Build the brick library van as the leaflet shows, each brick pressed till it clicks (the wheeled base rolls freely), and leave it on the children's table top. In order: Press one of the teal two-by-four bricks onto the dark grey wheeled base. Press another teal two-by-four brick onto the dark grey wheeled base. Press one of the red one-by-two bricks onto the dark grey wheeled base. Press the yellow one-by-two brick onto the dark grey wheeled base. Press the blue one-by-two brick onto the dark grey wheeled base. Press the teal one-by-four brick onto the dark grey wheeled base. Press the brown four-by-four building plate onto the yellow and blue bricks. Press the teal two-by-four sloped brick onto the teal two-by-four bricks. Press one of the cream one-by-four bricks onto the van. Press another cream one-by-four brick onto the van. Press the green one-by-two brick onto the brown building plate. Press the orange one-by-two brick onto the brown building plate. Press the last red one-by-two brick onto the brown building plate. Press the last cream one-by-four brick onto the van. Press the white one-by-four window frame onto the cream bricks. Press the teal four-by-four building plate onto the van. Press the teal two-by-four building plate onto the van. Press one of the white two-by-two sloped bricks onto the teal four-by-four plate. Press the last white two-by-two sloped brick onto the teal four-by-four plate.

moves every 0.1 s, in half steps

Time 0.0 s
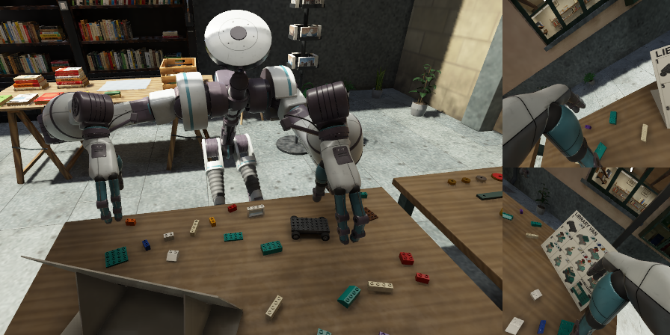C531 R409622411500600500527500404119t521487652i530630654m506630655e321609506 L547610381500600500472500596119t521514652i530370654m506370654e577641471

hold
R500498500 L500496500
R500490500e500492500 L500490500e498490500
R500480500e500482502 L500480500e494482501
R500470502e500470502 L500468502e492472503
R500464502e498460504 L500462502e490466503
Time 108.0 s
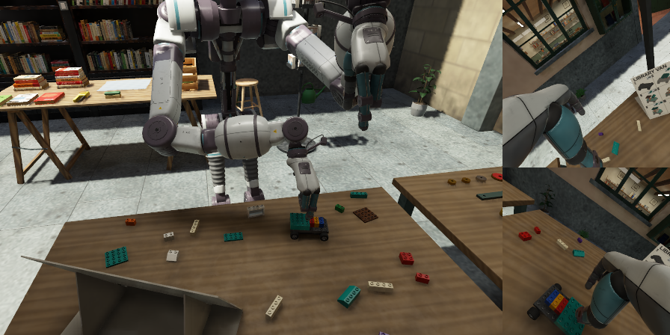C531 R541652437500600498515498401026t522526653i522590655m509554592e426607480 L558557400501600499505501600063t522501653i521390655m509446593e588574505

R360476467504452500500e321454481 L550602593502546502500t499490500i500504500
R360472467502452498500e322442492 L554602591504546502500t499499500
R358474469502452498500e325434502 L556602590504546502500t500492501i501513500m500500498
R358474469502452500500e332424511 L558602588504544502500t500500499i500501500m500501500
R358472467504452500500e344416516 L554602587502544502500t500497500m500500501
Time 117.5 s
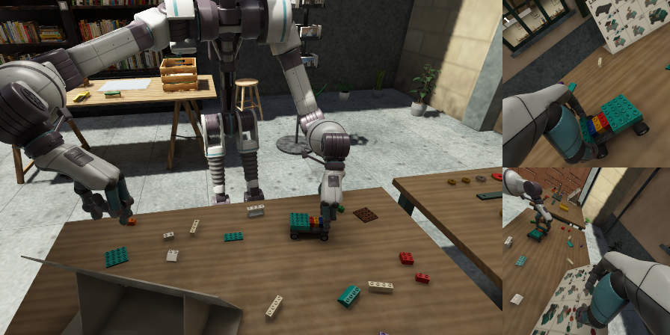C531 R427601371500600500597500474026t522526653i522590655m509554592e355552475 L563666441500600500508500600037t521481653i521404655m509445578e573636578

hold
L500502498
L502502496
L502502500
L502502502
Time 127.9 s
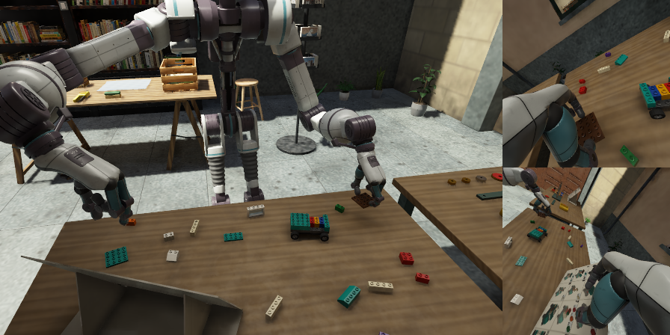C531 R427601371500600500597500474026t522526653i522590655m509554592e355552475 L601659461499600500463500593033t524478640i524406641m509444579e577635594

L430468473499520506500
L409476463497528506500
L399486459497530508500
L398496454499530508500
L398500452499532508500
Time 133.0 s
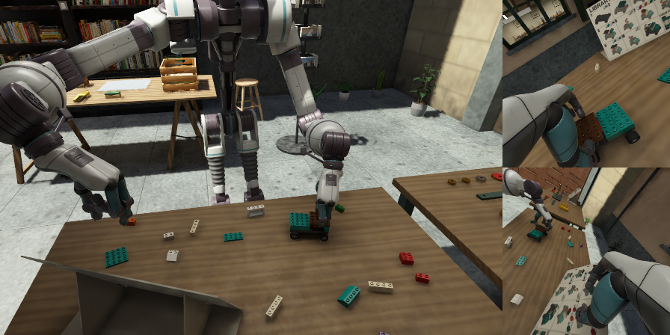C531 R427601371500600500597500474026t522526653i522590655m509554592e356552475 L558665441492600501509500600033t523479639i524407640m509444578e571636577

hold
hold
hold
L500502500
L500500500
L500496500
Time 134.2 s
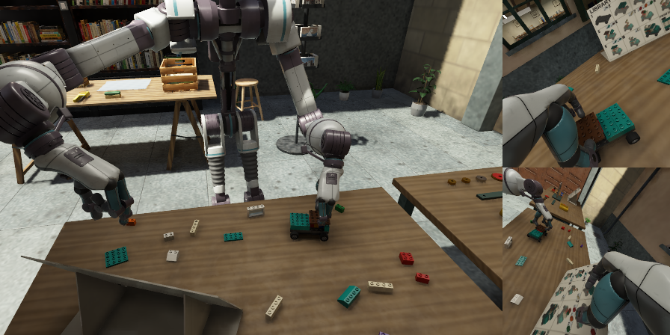C531 R427601371500600500597500474026t522526653i522590655m509554592e355552475 L558663441492600501509500600033t524479640i524407640m509444578e572636577

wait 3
L500504500
L500506502500502500500
L500506502
hold
L500504500t499492498
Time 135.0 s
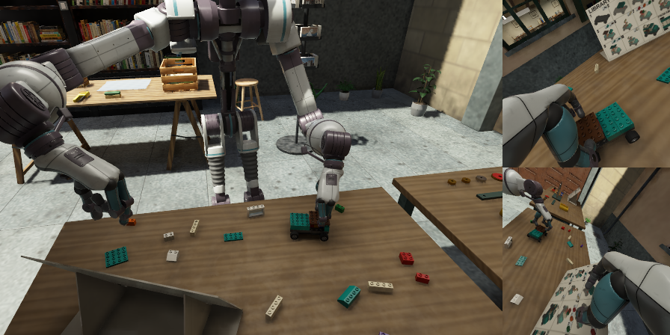C531 R427601370500600500597500474026t522526653i522590655m509554592e356552475 L558664442492600501510500599033t524479640i524407640m509444578e572636577

L500506500
L500506498
L502504498
L500506496
hold
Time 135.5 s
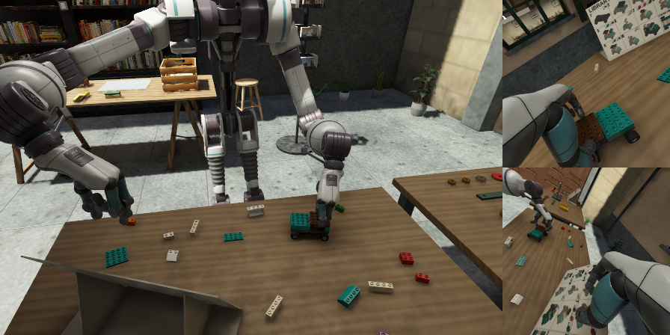C531 R427601371500600500597500474026t522526653i522590655m509554592e356552475 L558665441492600501510500599034t523479639i524407640m509444578e572636577

L498506498
L500506502
hold
hold
L500506500
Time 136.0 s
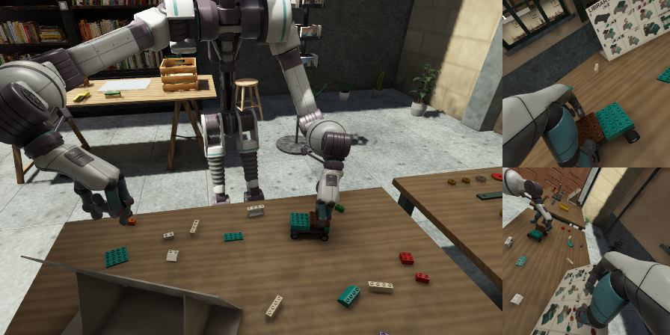C531 R427601371500600500597500474026t522526653i522590655m509554592e356552475 L558665441492600501510500599034t523479639i524406640m509444578e572636577

hold
hold
L500504500
L502500500
L502498500
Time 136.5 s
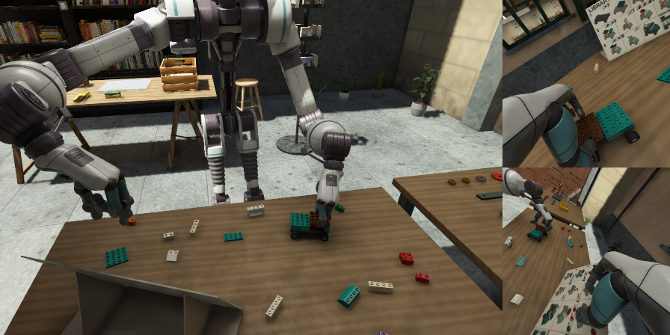C531 R427601371500600500597500474026t522526653i522590655m509554592e356552475 L558665441492600501510500599033t523479639i524406640m509444578e572636577

L502494500
L500492500
L500492500
L500496500
L500498500
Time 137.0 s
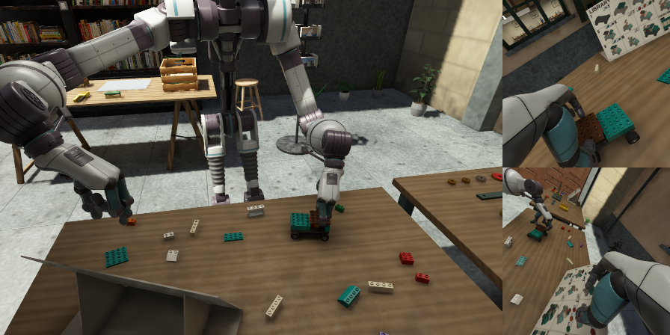C531 R427601371500600500597500474026t522526653i522590655m509554592e355552475 L558663441492600501510500599033t523479639i524406640m509444578e572635577

hold
hold
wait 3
L500504500500500502500
L500506500500498504500
L500506500
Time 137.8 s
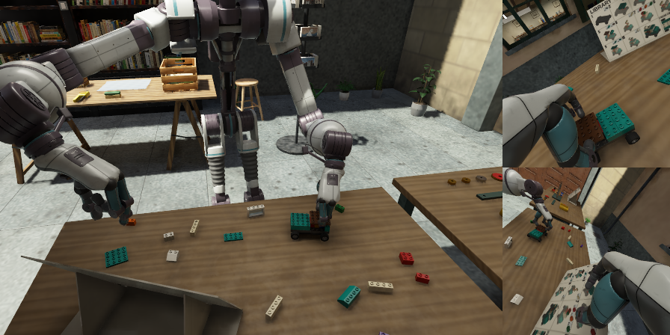C531 R427601370500600500597500474026t522526653i522590655m509554592e356552475 L558664441491600501509500600033t523479639i524406640m509444578e572636577

hold
L500504500
L500508500
hold
L498504500
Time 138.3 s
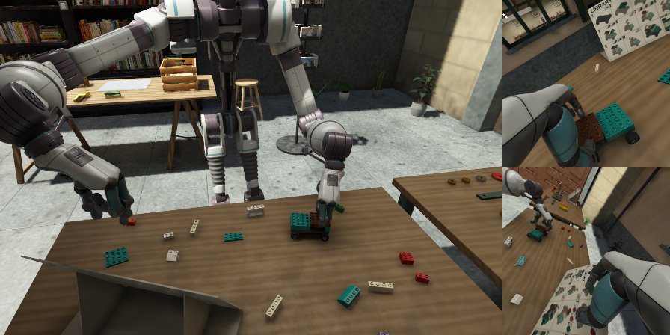C531 R427601371500600500597500474026t522526653i522590655m509554592e356552475 L559665441491600501509500600033t523479639i524406640m509444578e572636577

L500504502t502492499i501507498
L500506504
L500506500
hold
hold
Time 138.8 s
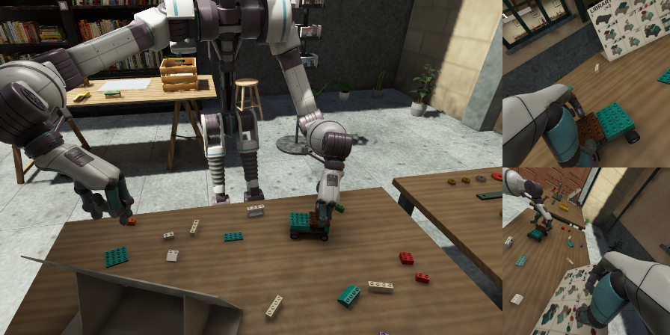C531 R427601371500600500597500474026t522526653i522590655m509554592e356552475 L558665441491600501509500600033t525479639i524406639m509444578e572636577

hold
hold
hold
hold
L500502500
L500500500
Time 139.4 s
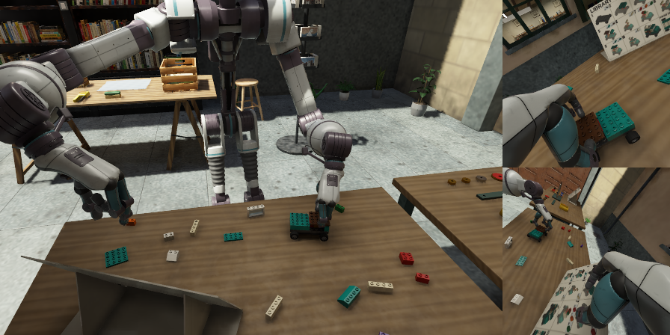C531 R427601371500600500597500474026t522526653i522590655m509554592e356552475 L558665441491600501509500600033t525479639i524406639m509444578e572636577

L500496500t499492498
L500494500
L500490500
L500492500
hold
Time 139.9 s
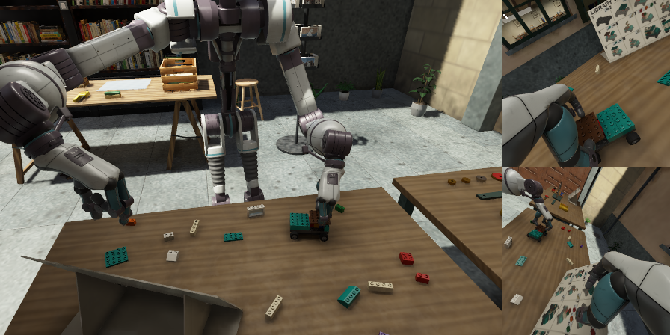C531 R427601371500600500597500474026t522526653i522590655m509554592e355552475 L558663441491600501509500600033t524479639i524406640m509444578e572636577

hold
L500500500
hold
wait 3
L498506498502500502500
L498508498502500504500
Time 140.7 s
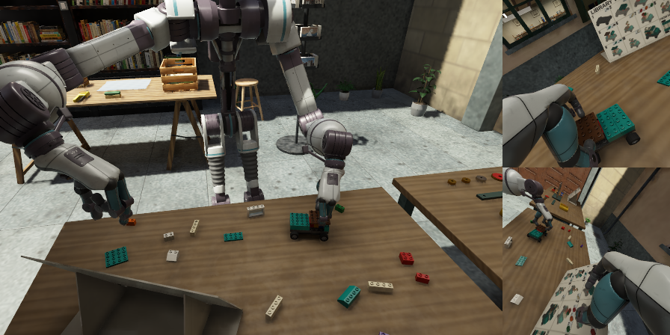C531 R427601371500600500597500474026t522526653i522590655m509554592e356552475 L558664441490599501509500600033t524479639i524406640m509444578e572636576

L498508498
L500504498500500502500
L498504500
L500506502
L500506504
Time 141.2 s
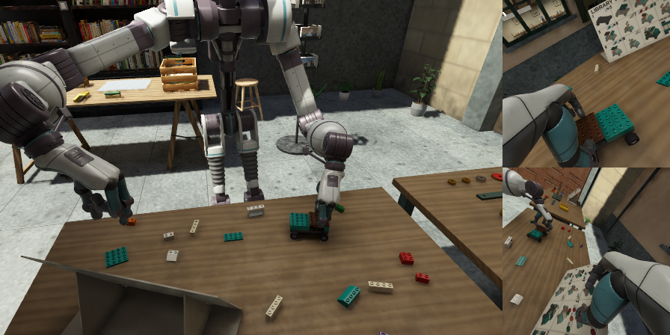C531 R427601370500600500597500474026t522526653i522590655m509554592e356552475 L558665441488599501509500600033t524479639i524406640m509444578e572636576

L502504504
L499504506
L499504506
L500504502
L502504496
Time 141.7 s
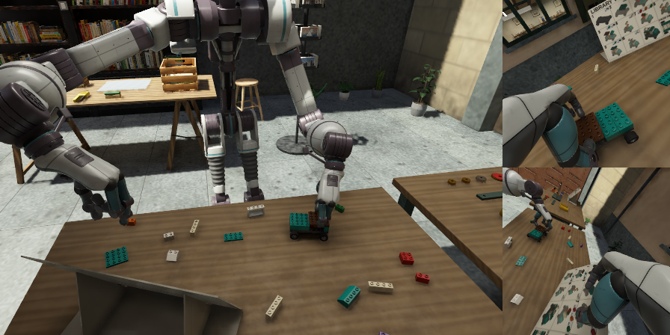C531 R427601371500600500597500474026t522526653i522590655m509554592e356552475 L558665442488599501509500600033t524479639i524406639m509444578e572636577

hold
L500504498
hold
hold
hold
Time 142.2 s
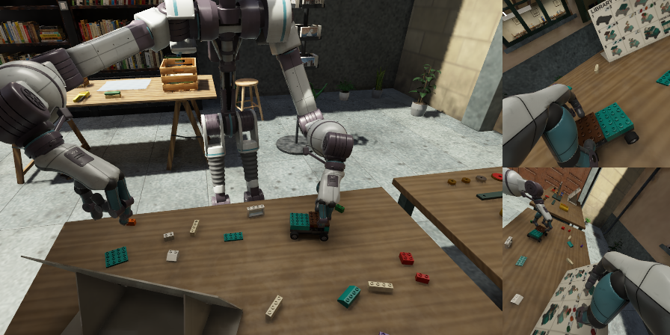C531 R427601371500600500597500474026t522526653i522590655m509554592e356552475 L558665441488599501509500600034t524479639i524406639m509444578e572636577

hold
hold
Lt500495499i500504499
L500502498t500499500i500501500
L500498498t500501501i500499501
L500496500t499501502i500499502
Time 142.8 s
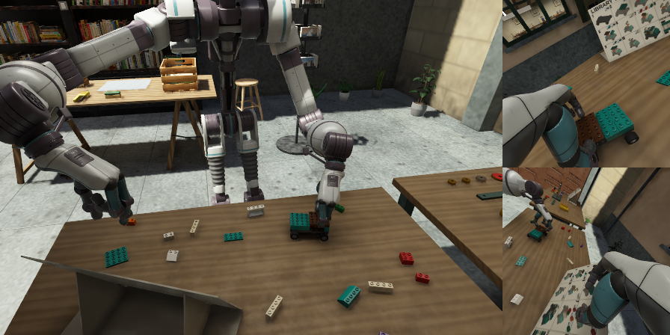C531 R427601371500600500597500474026t522526653i522590655m509554592e356552475 L558665441488599502509500600034t524480639i524406639m509444578e572636577

L500492500t499501502i500498503
L500492500t499503505i499497505m500501504
L500486500t499502504i498496505m500501507
L500484500m500500507
L500484500m500500508
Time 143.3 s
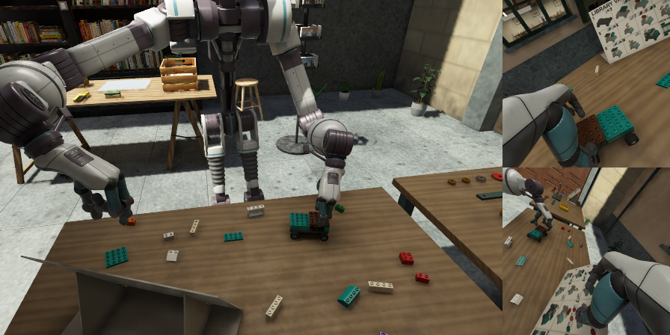C531 R427601370500600500597500474026t522526653i522590655m509554592e355552475 L558662441488599501509500600039t522483644i522401646m509445585e572635576

L502488500500500498500t501498497i501502497m500501508
L512492499499500488500t502495490i502505492
L520496498498500478500i502504492
L514500497498500480500t501496493i501504493m500500501
Lt501496497i501504496
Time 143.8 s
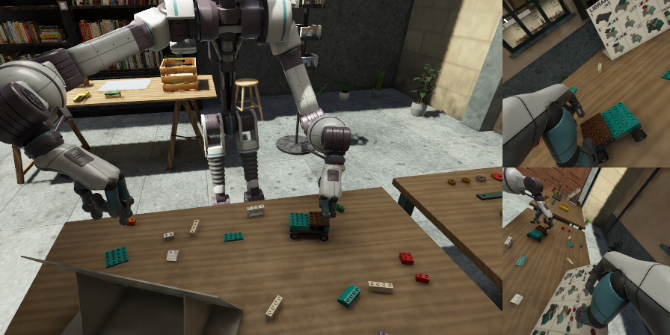C531 R427601370500600500597500474026t522526653i522590655m509554592e356552475 L561660441498600500509500600031t524477635i524406638m509446592e574635576

L500500500i501505498
hold
Lt500498500i501505500
Li501505500
Lt500496500i501505500
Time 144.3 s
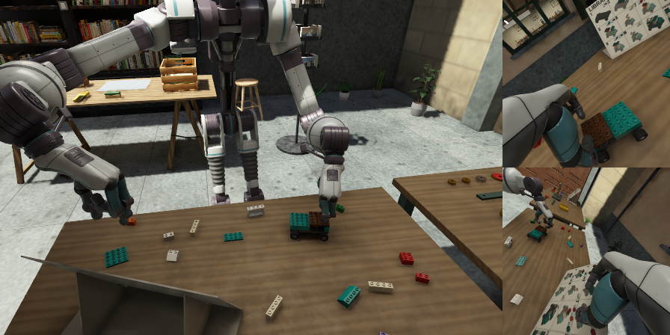C531 R427601370500600500597500474026t522526653i522590655m509554592e356552475 L561660441500600500509500600023t524473633i526414635m509446593e574635576

Lt500496500i500505500
L500506500t500496500i500505500
L498520500t500497500i500505500
L498528500t500497500i501505500
L498524500t500497500i501505500
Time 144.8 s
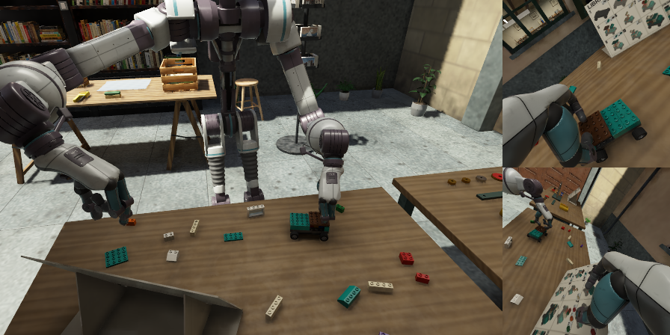C531 R427601370500600500597500474026t522526653i522590655m509554592e356552475 L561664441500600500509500600013t525467634i526422635m509446593e573635577

L500514500t500496500i501505500
L500512500t499496500i500505500
L500514502t499496500i500505501
L500518502t500496500i500504501
L500524502t500502500i500504501
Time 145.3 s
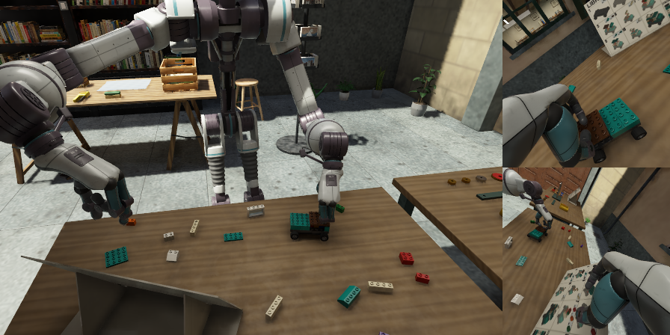C531 R426601371500600500597500474026t522526653i522590655m509554592e356552475 L561665441500600500509500600003t524461633i527430634m509446593e573635577

L500528502i500504501
L500532504
L499534506i500503502
L501534508t501500501i500499501
L501532508t501492499i501506498m500500497
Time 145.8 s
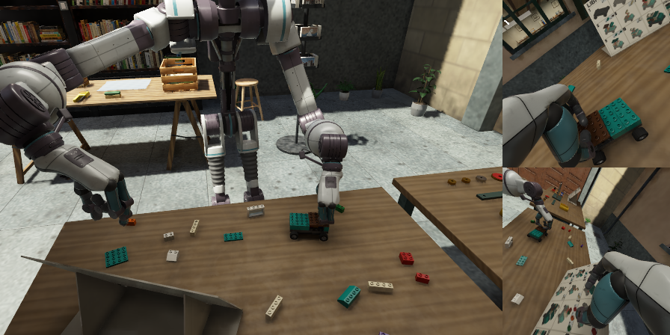C531 R426602371500600500597500474026t522526653i522590655m509554592e356552475 L560666440500600499509501600003t524463631i528433633m509446593e572635577

Lt502485495i502512494m500501496
Lt502483494i503515493
Lt502485496i502510496m500500496
Lt502486497i502510497m500500496
Li502510496m500500496
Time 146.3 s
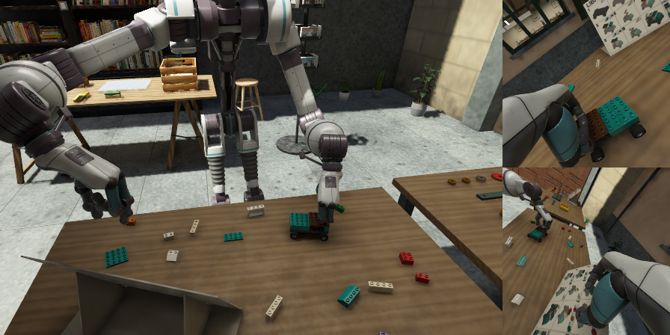C531 R426601371500600500597500474026t522526653i522590655m509554592e356552475 L561667441500600499509501600000t524456629i529440630m509446587e573636578

Lt502485496i502511495m500500496
Lt502483494i502512494m500500496
Lt503483494m500500496
L502522500m500499497
L502516500t503483494m500499498
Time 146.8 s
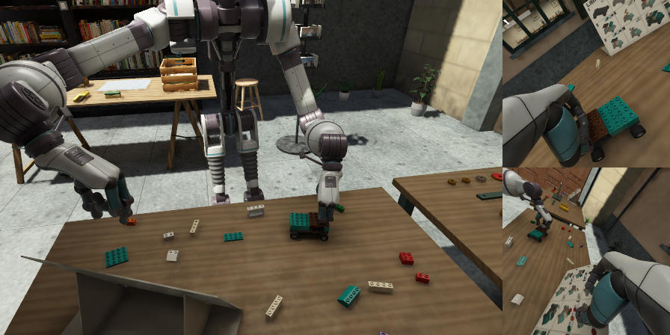C531 R426601371500600500597500474026t522526653i522590655m509554592e356552475 L561667441500600500509500600000t524455630i529440631m509446581e573635577

L502512500t503482493m500498498
L500508500
L500506500
L500506500
L500506500t503482492
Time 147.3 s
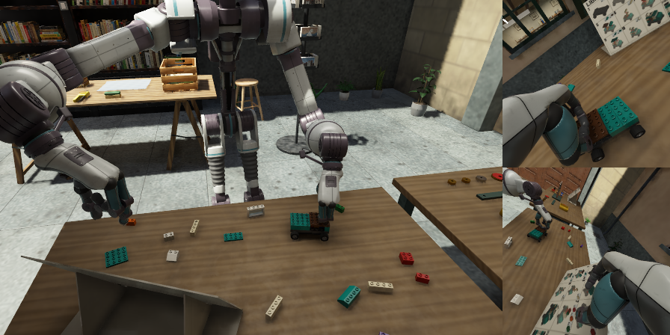C531 R427601371500600500597500474026t522526653i522590655m509554592e355552475 L561666441500600500509500600000t524453631i529440633m509444579e573635577

L498504500
L498504500
Lt503485492i502512492
L500504500t503486493i502511493m500500501
L500502500
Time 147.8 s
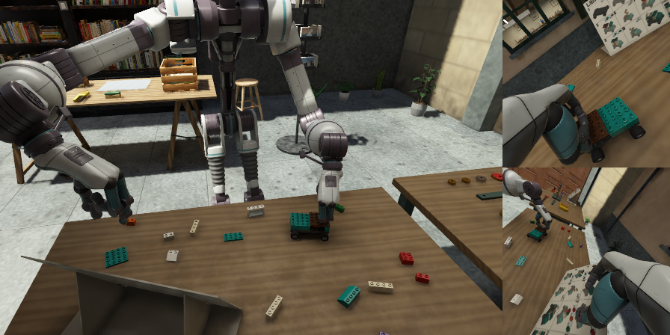C531 R427601370500600500597500474026t522526653i522590655m509554592e355552475 L561666441500600500509500600000t523452632i529439634m509444579e573635577

L500498500
L500494498
L500488500i502510493m500501501
L500486502
L498478502t503487493
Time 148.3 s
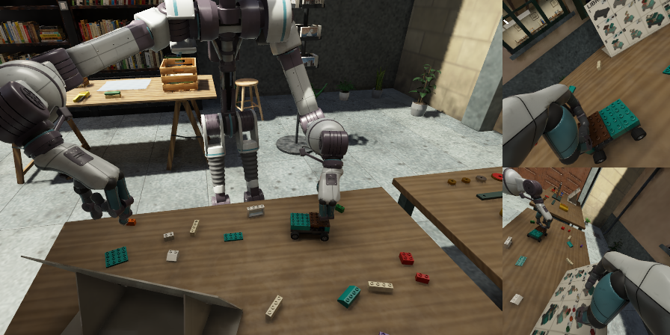C531 R427601370500600500597500474026t522526653i522590655m509554592e355552475 L561664441500600500509500600000t523452632i529439634m509445580e573635577

L498470502e499500492
L498464500t503487493
L498466502
L498476500
L500490502
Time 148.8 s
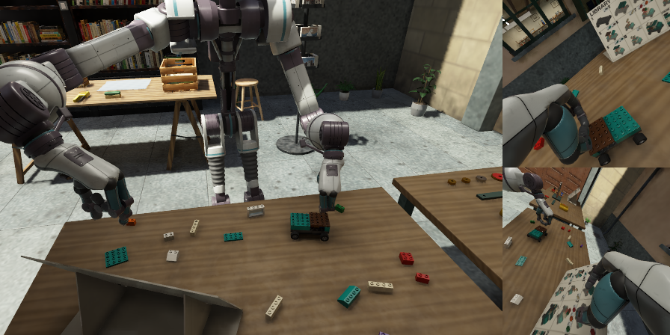C531 R427601370500600500597500474026t522526653i522590655m509554592e355552475 L560655441500600500509500600000t523452632i529439634m509445580e574634575

hold
hold
hold
Lt502488493
Lt503490496i501507497
Lt503498507i497491513m500500503
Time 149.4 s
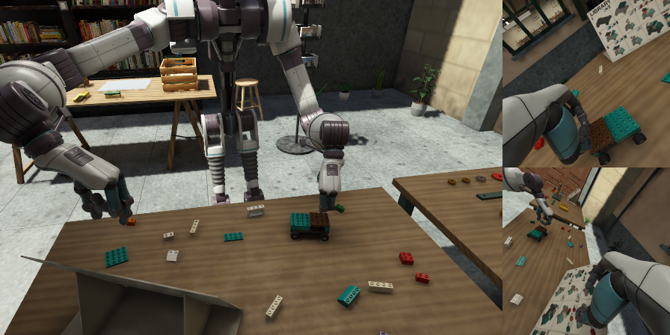C531 R427601370500600500597500474026t522526653i522590655m509554592e355552475 L560655441500600500509500600000t523452632i529439634m509445580e574634575

Lt500525521i495461523m500501507
Lt498549520i494441518m500501509
Lt494556510i495449505m500500509
Lt499534501i497472497
Lt500517497i498488496
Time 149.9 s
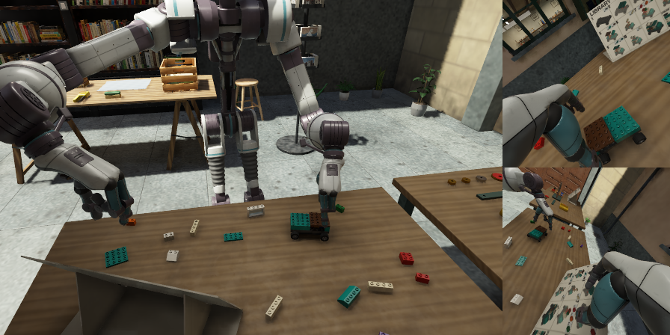C531 R427601370500600500597500474026t522526653i522590655m509554592e355552475 L560655441500600500509500600070t521502654i523379655m509446591e574634575

Lt501507498
hold
hold
Lt500501500
hold
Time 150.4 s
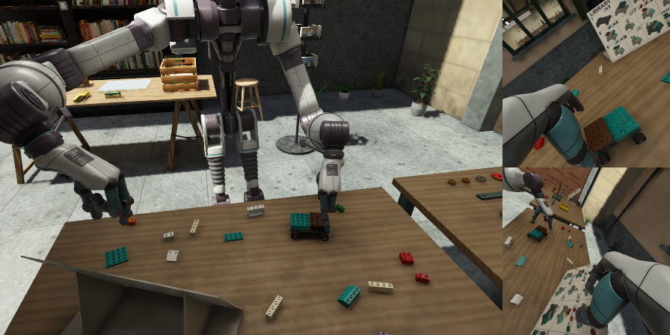C531 R427601370500600500597500474026t522526653i522590655m509554592e355552475 L560656441500600500509500600083t521514652i522376654m509446592e574634575

hold
hold
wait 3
L500482500
L501466492500504498500t500499500i500502500
L504470454499516494500t500495501i500505500
